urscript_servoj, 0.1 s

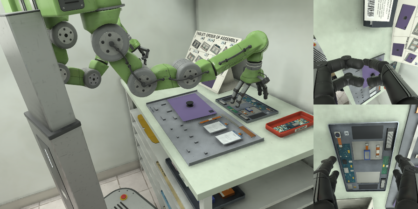R joints 27 27 46 35 134 137 -53, 584 -427 58, 4 8 -100, -91 42 -1, 126, tips 19 -72 147, 18 72 147, -18 72 147, -18 -73 147. L joints 4 -27 78 89 132 162 -94, 470 131 179, 35 -34 -87, 75 -45 48, 0, tips 0 0 147, 18 -11 108, -18 -11 108, -18 11 109. Torso joints 668. Base. Camera -306 -848 540, 58 68 -45, 72 -68 -12
servoj([0.4703, 0.4771, 0.8023, 0.6029, 2.3307, 2.3971, -0.9171]) # right
rq_move(0) # right
set_thumb([0.019, -0.072, 0.147]) # right
set_index([0.018, 0.072, 0.147]) # right
set_middle([-0.018, 0.072, 0.147]) # right
set_ring([-0.018, -0.073, 0.147]) # right
servoj([0.0681, -0.4633, 1.3635, 1.5491, 2.2969, 2.8356, -1.6362]) # left
rq_move(255) # left
set_thumb([0.000, 0.000, 0.147]) # left
set_index([0.018, -0.011, 0.108]) # left
set_middle([-0.018, -0.011, 0.108]) # left
set_ring([-0.018, 0.011, 0.109]) # left
set_torso([0.668])
set_base([0.000, 0.000, 0.0000])

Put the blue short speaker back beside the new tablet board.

servoj([0.4699, 0.4715, 0.8044, 0.6064, 2.3309, 2.3968, -0.9166]) # right
rq_move(38) # right
set_thumb([0.019, -0.062, 0.147]) # right
set_index([0.018, 0.061, 0.147]) # right
set_middle([-0.018, 0.060, 0.147]) # right
set_ring([-0.018, -0.062, 0.147]) # right
set_index([0.018, -0.012, 0.108]) # left
set_base([0.000, 0.000, -0.0001])
